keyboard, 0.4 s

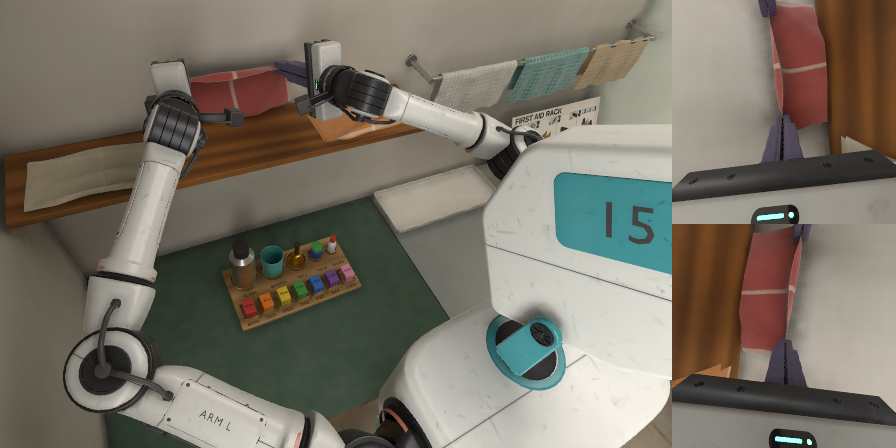R -54 471 756, -58 34 74, -15 -94 31, 2. L -232 470 672, -21 34 92, 15 94 -31, 2. Base. Camera 1792, 9 79 61, 99 -12 0

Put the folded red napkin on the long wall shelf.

R> d5 f18 s8 k1 x2 L> d4 f17 s8 k1 x2
